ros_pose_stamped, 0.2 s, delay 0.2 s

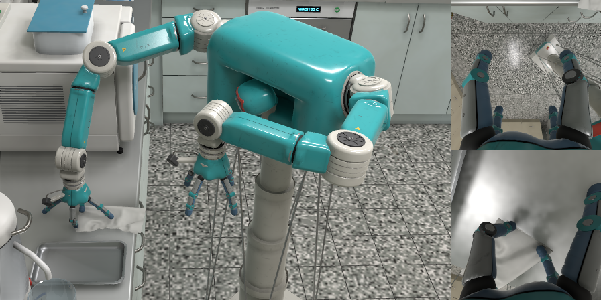R 495 -347 12, 0 1 -100, -80 -60 0, 51, tips 0 -29 123, 98 0 106, 0 35 122, -98 0 107. L 435 109 325, 0 0 -100, 0 -100 0, 126, tips 0 73 123, 73 0 123, 0 -73 123, -73 0 123. Camera 1285 837 1263, -63 -51 -58, -66 75 5
right_pose: {position: {x: 0.4949, y: -0.3467, z: 0.0122}, orientation: {x: -0.895, y: 0.446, z: 0.004, w: 0.003}}
right_gripper: {position: 0.0513}
right_thumb: {thumb_x: 0.0000, thumb_y: -0.0294, thumb_z: 0.1229}
right_index: {index_x: 0.0984, index_y: 0.0000, index_z: 0.1060}
right_middle: {middle_x: 0.0000, middle_y: 0.0353, middle_z: 0.1225}
right_ring: {ring_x: -0.0975, ring_y: 0.0000, ring_z: 0.1068}
left_pose: {position: {x: 0.4349, y: 0.1093, z: 0.3250}, orientation: {x: 1.000, y: 0.000, z: -0.001, w: 0.000}}
left_gripper: {position: 0.1261}
left_thumb: {thumb_x: 0.0000, thumb_y: 0.0727, thumb_z: 0.1231}
left_index: {index_x: 0.0728, index_y: 0.0000, index_z: 0.1231}
left_middle: {middle_x: 0.0000, middle_y: -0.0728, middle_z: 0.1231}
left_ring: {ring_x: -0.0728, ring_y: 0.0000, ring_z: 0.1231}

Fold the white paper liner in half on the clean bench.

right_pose: {position: {x: 0.4937, y: -0.3472, z: 0.0100}, orientation: {x: -0.896, y: 0.445, z: 0.003, w: 0.004}}
right_gripper: {position: 0.0660}
right_thumb: {thumb_x: 0.0000, thumb_y: -0.0299, thumb_z: 0.1230}
right_index: {index_x: 0.0984, index_y: 0.0000, index_z: 0.1061}
right_middle: {middle_x: 0.0000, middle_y: 0.0492, middle_z: 0.1230}
right_ring: {ring_x: -0.0985, ring_y: 0.0000, ring_z: 0.1058}
left_pose: {position: {x: 0.4352, y: 0.1089, z: 0.3252}, orientation: {x: 1.000, y: 0.000, z: 0.000, w: 0.000}}
